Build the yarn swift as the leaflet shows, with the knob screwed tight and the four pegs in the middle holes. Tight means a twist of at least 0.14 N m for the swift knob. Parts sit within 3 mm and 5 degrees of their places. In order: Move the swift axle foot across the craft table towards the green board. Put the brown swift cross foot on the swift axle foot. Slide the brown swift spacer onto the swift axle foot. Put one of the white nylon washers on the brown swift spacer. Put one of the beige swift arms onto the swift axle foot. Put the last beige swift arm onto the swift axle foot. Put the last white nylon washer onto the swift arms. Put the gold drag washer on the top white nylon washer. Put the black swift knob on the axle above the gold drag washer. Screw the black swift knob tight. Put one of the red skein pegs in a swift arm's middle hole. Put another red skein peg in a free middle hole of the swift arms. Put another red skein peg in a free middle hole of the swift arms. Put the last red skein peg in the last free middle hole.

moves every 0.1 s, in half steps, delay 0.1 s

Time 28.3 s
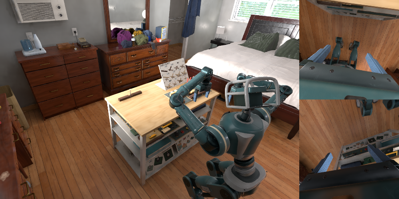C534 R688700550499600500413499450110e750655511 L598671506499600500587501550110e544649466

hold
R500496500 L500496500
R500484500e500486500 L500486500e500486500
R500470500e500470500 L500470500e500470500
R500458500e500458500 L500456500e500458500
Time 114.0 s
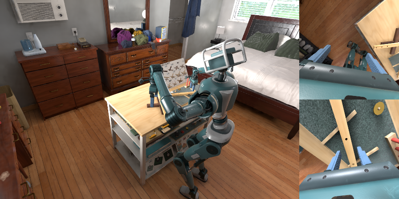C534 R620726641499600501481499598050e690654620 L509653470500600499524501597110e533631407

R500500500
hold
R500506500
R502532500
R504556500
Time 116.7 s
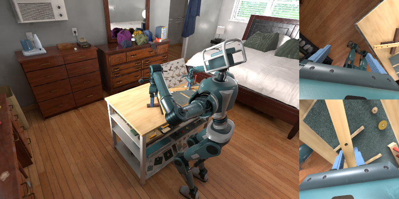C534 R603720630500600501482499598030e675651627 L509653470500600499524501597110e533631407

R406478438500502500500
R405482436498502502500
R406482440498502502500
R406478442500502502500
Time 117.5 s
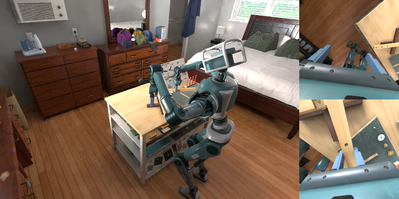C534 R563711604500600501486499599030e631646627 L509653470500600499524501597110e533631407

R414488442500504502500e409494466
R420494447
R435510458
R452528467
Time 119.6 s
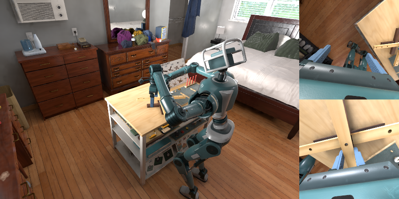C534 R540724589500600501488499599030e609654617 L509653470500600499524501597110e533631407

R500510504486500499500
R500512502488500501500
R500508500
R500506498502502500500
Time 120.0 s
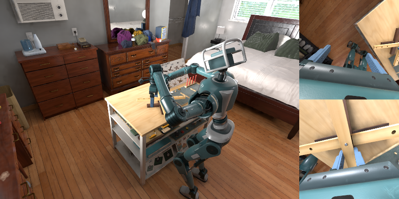C534 R540726589500600494488506599030e610656618 L509653470500600499524501597110e533631407

R502506494504500498500
R500508496508500499500
R500510498510500499500
R500504500508500501500
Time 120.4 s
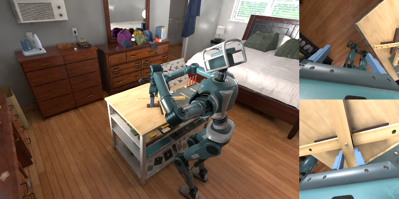C534 R540727589500600498489502599030e609656617 L509653470500600499524501597110e533631407

hold
hold
hold
R500500500
R498502500
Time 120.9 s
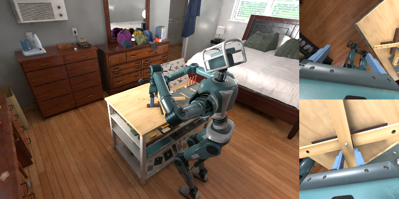C534 R540727589499600500488499599030e609655617 L509653470500600499524501597110e533631407

R500506500
R502508502
R502506502
hold
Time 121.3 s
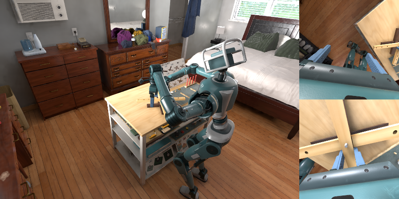C534 R540729589499600500488500599030e609656617 L509653470500600499524501597110e533631407

hold
R500508500
R500514500
hold
hold
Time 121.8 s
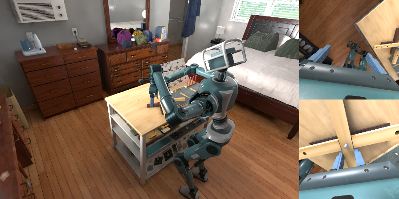C534 R540731589499600500488500599030e608657617 L509653470500600499524501597110e533631407

R500502500500500498514
hold
hold
hold
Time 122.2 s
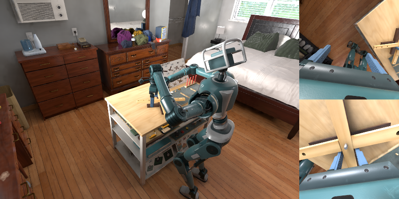C534 R540731589500600500488500599044e608657616 L509653470500600499524501597110e533631407

R500492500
R502458506
R505426518500498500504
R517434541500490500500
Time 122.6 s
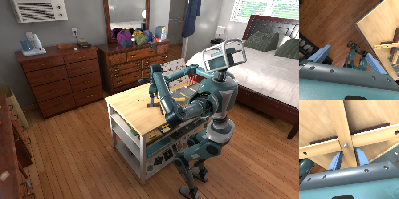C534 R540725590500600500488500599044e610653618 L509653470500600499524501597110e533631407

R530464564500480500500
R542498587500476500500
R547520597500474500500
R549530605500472500500e562508524
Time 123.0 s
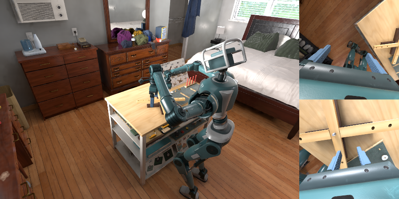C534 R547719604500600500474499597048e621652624 L509653470500600499524501597110e533631407

R547528605500472500500
R547526605500474500500
R547528603500474500500
R547524599502474500500
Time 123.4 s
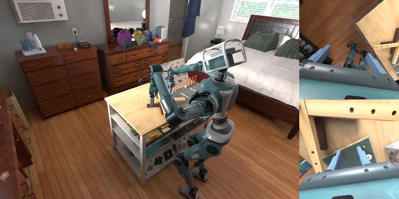C534 R557725626499600500456500590048e632655628 L509653470500600499524501597110e533631407

R545518593502474500500
R538516580500478500500
R528516560500484500500
R514510533
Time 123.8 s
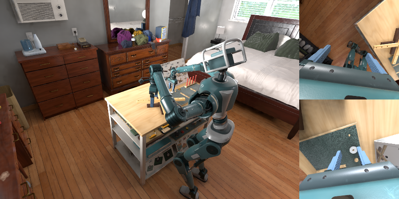C534 R566730644499600500441500581048e638657629 L509653470500600499524501597110e533631407

R505502512
hold
hold
hold
R500522500
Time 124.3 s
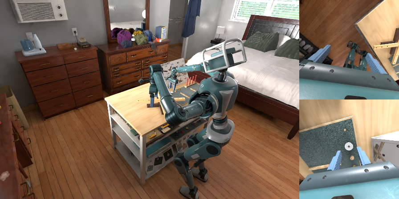C534 R567730647499600500440499580048e638657629 L509653470500600499524501597110e533631407

R500546500
R500552500
R500542500
R500526500
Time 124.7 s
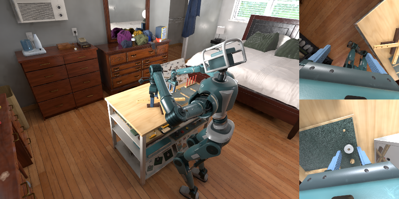C534 R567738647500600500440499580048e636661628 L509653470500600499524501597110e533631407

R502512500
R500504500
hold
hold
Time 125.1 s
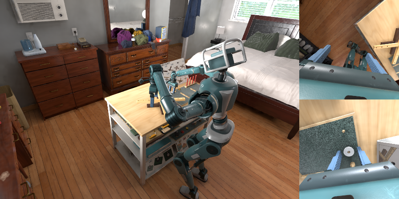C534 R568741647499600500440499580048e636662628 L509653470500600499524501597110e533631407

R500498500500500500460
R500498500500500500460
R500500500500500500460
R500500500500500500464
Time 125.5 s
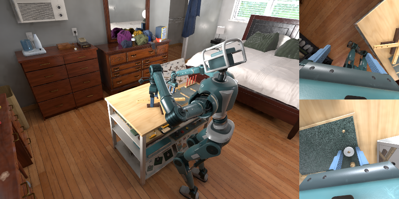C534 R568741647500600500440499580032e636662628 L509653470500600499524501597110e533631407

hold
hold
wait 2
R498464494
R493430484500498500500e506464506
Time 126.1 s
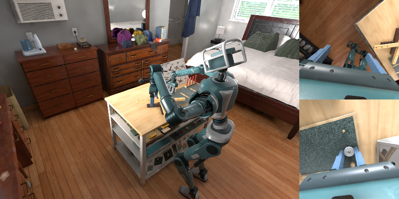C534 R568741647500600500440500580031e637661628 L509653470500600499524501597110e533631407

R475430458500494500500e492464503
R459456429500490498500e474476494
R446470414500488498500e461484491
R444470410500488500500
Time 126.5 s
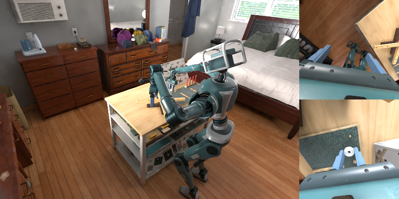C534 R561728636500600501436499577031e633655628 L509652470500600499524501597110e533631407

R446478408500488500500
R442472410500488500500
R444474408498488500500
R445472406498490500500
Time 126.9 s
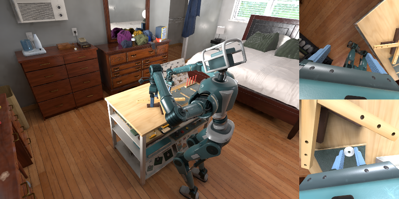C534 R549722617500600501429499571031e621653624 L509653470500600499524501597110e533631407

R447472403500488500500
R445472404500488502500
R450476411500488500500
R459484425500490500500
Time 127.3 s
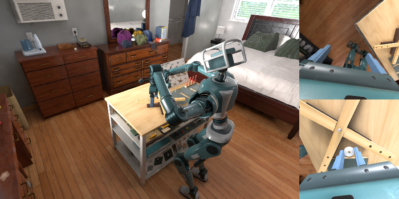C534 R538717597499600501424499565031e608651617 L509653470500600499524501597110e533631407

R472510448
R484532471498498500500
R493530488
hold
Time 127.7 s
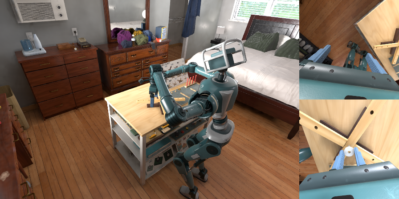C534 R533719587500600500421500562031e603653612 L509653470500600499524501597110e533631407

hold
hold
R502502504
R504506504
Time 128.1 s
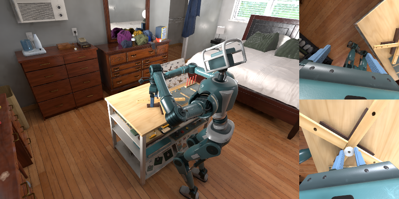C534 R533720587500600500421500562031e603653613 L509653470500600499524501597110e533631407

R504506502
R502506500e502494502
R500508500
R500508498
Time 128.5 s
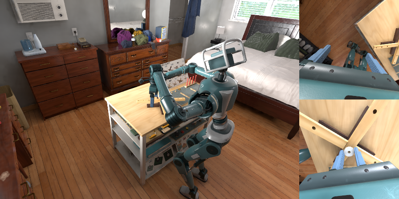C534 R533721588500600500421500562031e603653613 L509653470500600499524501597110e533631407

R500510498
R502508498500500500500
R502502500
hold
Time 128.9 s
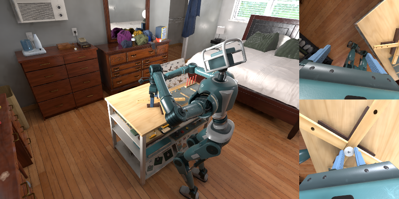C534 R533722587499600500421499562031e603653613 L509653470500600499524501597110e533631407

R500500500
R498506502496500494500
R498512502491500489500
R498512502493500490500
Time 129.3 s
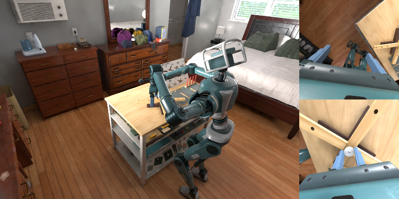C534 R533723588503600497421504562031e602655612 L509653470500600499524501597110e533631407

hold
R502504500502500502500
R504504498502500504500
R504502498505500508500
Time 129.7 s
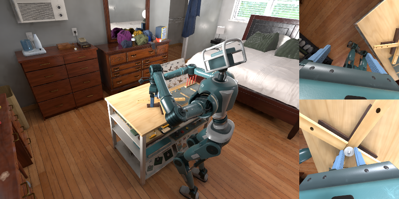C534 R533725588503600497421505562031e602655612 L509653470500600499524501597110e533631407

R502502500507500508500
R502502500504500506500
hold
hold
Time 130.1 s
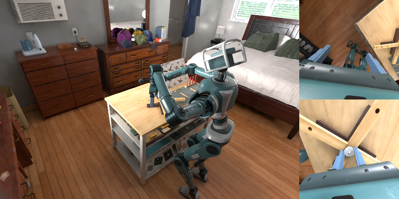C534 R533725587499600500421499561031e603655613 L509653470500600499524501597110e533631407

R502506500
R502508500
R502508500
hold
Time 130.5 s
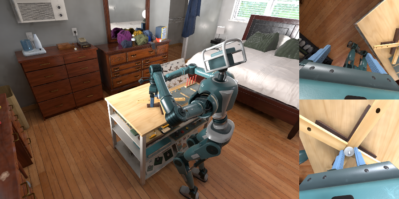C534 R533726587499600500421499562031e603655613 L509653470500600499524501597110e533631407

hold
hold
R502500502500500498514
hold
R500500500500500500500
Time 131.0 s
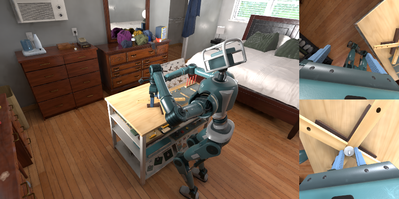C534 R534726588500600500421500561041e603655613 L509653470500600499524501597110e533631407

hold
R502482504
R509452513
R524448534500500500503
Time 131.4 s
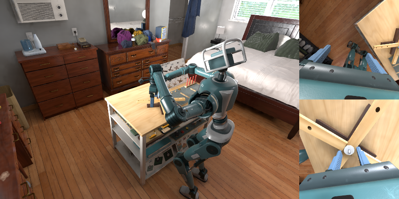C534 R534722589499600500421499561045e604653614 L509653470500600499524501597110e533631407

R546478559
R561506576
R564514584
R564514586
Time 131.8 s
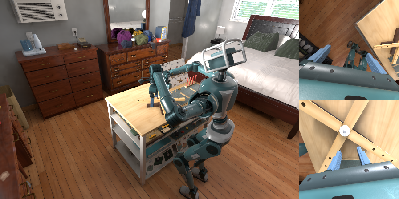C534 R545720603499600500421499562048e618652622 L509653470500600499524501597110e533631407

R564512584
R564512584
R562514586
R562518588e561500518
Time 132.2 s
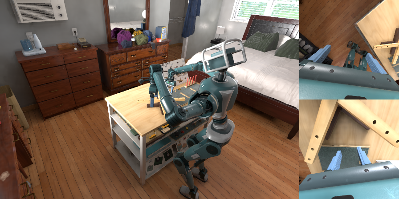C534 R559723621499600500421499561048e633653628 L509653470500600499524501597110e533631407

R564518588
R564514586
R562514588
R562514590502500500500
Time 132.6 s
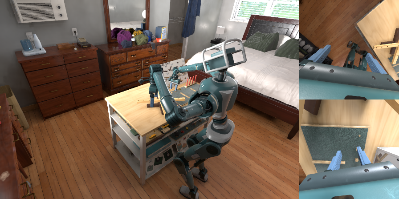C534 R572726640499600500421499561048e645654630 L509653470500600499524501597110e533631407

R564516590
R562514586
R560510578
R551508565
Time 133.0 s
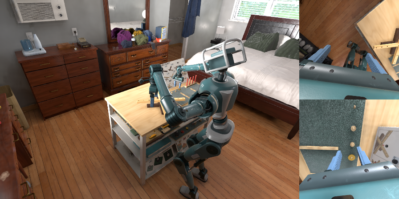C534 R585729658499600500421499561048e653656630 L509653470500600499524501597110e533631407

R541508549
R526506532
R513502515
hold
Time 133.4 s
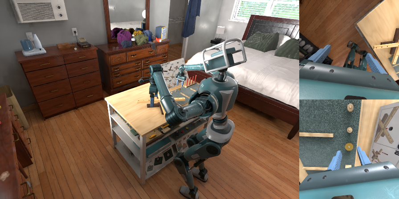C534 R592730665499600500421499561048e655657630 L509653470500600499524501597110e533631407

R500500498
hold
R500514498
R502536498
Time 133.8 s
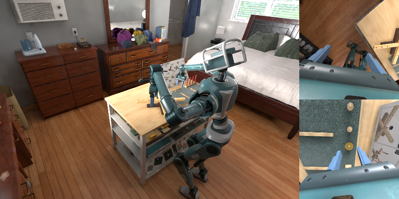C534 R592731665499600501421499561048e655657630 L509653470500600499524501597110e533631407

R502550498e492510499
R502548500
R502536500
R502520500
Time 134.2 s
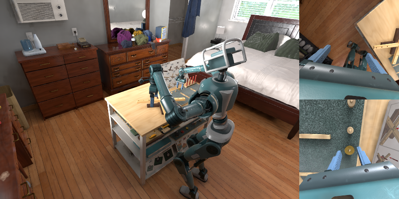C534 R592740665499600500421499561048e653660630 L509653470500600499524501597110e533631407

R500508502
hold
hold
R500498500500500500460
R500498500500500500460
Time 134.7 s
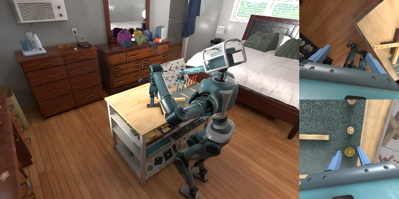C534 R592741665499600501421499561048e653660630 L509653470500600499524501597110e533631407

R500500500500500500460
R500500500500500500462
hold
hold
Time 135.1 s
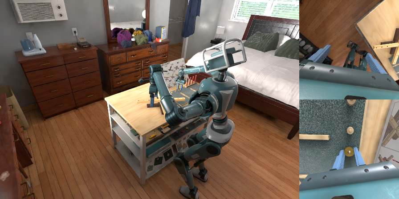C534 R592741665499600501421499561029e653660630 L509653470500600499524501597110e533631407

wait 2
R495462492
R487426481
R467428452500496500500
R449458427500492498500
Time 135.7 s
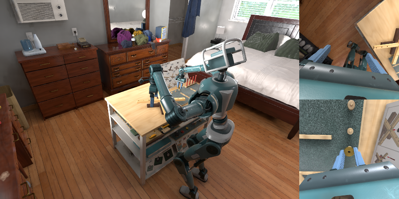C534 R590732662499600501421499561029e655656630 L509653470500600499524501597110e533631407

R434476414500490498500
R430480413498490500500
R430480411498492500500e452486499
R432478410500492500500
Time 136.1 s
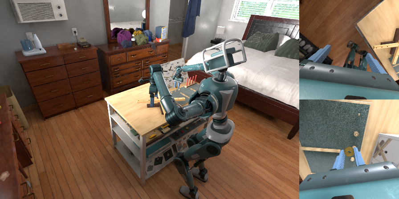C534 R577726644500600500417499556029e647654630 L509653470500600499524501597110e533631407

R430478411500492500500
R430480413498492500500
R432480410498490500500
R433480406500490502500
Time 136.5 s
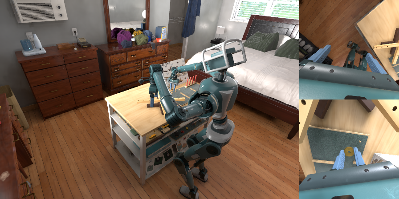C534 R562722626500600500414500551029e634652628 L509653470500600499524501597110e533631407

R435482406500492502500
R438482410500492500500
R438480412500492500500e428490469
R438478416500490500500e425488463
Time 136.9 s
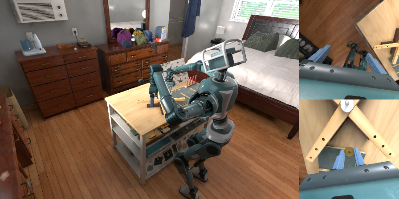C534 R548718606500600501411499545029e619651623 L509653470500600499524501597110e533631407

R438480420500490500500e429486459
R443488430498492500500
R459512451
R478532469500498502500
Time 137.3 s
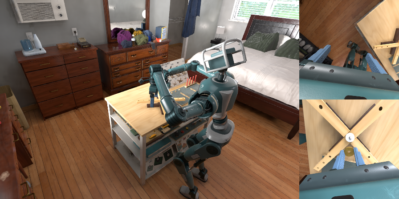C534 R536715590500600500408500539029e605650614 L509653470500600499524501597110e533631407

R491528487
R498510496
hold
hold
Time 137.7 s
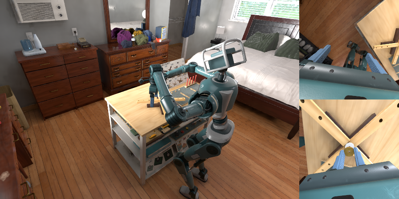C534 R534719588499600501408499539029e604652613 L509653470500600499524501597110e533631407

R498506500
R496512500
R496512500
R498508500
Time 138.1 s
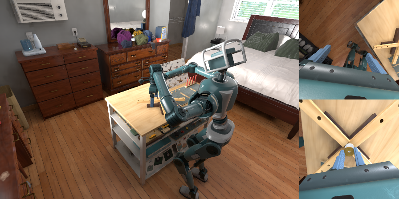C534 R534721588499600500408499539029e603653613 L509653470500600499524501597110e533631407

R500506500
R500508500
R500508500
hold
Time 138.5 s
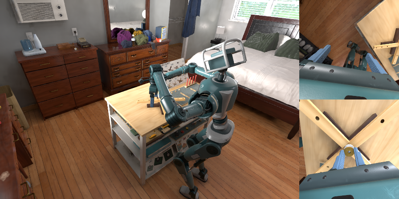C534 R533722588499600500408499539029e603653613 L509653470500600499524501597110e533631407

hold
hold
R502506500503500508500
R506512498505500514500
R506512498505500510500
